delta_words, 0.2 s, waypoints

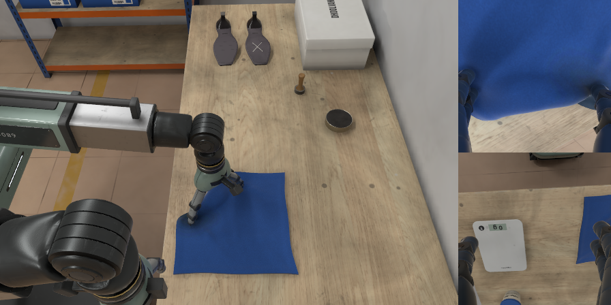R -133 572 158, 0 100 0, 1 0 100, 126, tips 0 -75 146, 12 74 147, -12 74 147. L -56 811 491, 0 100 0, -71 0 -70, 126, tips 0 75 145, 12 -75 147, -12 -74 146. Camera 829, -2 79 62, 100 3 0

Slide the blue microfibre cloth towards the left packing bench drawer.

R right 0 tipaway 0 L left 1 down 3 away 6 ccw 1t500497501i500500500m500501501
